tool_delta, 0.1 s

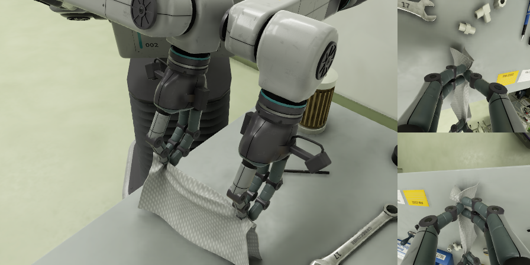R -50 481 502, -21 95 -22, 66 30 69, 0, tips 0 -8 145, 12 4 147, -12 2 146. L 67 482 393, -21 95 -22, -66 -31 -68, 0, tips 0 8 146, 12 -3 147, -12 -5 147. Camera 1493, 0 66 75, 100 0 0

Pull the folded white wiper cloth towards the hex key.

R500486493507500500500t500508496i500494498m500495498 L501515494493500499500t500490495i500507497m500508497
